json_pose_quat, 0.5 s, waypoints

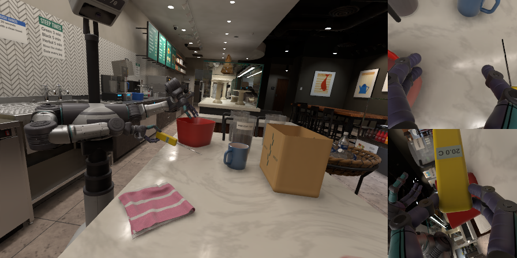R 336 182 969, 24 95 -21, -24 -15 -96, 26, tips 0 -16 95, 8 20 97, -8 21 96. L 357 346 1050, 57 34 -75, 50 -86 0, 59, tips 0 35 96, 8 -35 97, -8 -35 97. Camera 1007 -164 1176, -76 61 -22, 61 79 8
{"right": {"position": [0.336, 0.182, 0.969], "rotation": [0.629, -0.758, 0.173, -0.017], "gripper": 0.026, "thumb": [0.000, -0.016, 0.095], "index": [0.008, 0.020, 0.097], "middle": [-0.008, 0.021, 0.096]}, "left": {"position": [0.357, 0.346, 1.050], "rotation": [0.094, -0.903, -0.242, -0.341], "gripper": 0.059, "thumb": [0.000, 0.035, 0.096], "index": [0.008, -0.035, 0.097], "middle": [-0.008, -0.035, 0.097]}}

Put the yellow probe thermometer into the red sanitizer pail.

{"right": {"position": [0.385, 0.138, 0.966], "rotation": [0.595, -0.678, 0.394, -0.175], "gripper": 0.011, "thumb": [0.000, 0.014, 0.076], "index": [0.008, -0.012, 0.080], "middle": [-0.008, -0.003, 0.087]}, "left": {"gripper": 0.060, "thumb": [0.000, 0.036, 0.096], "middle": [-0.008, -0.036, 0.097]}}
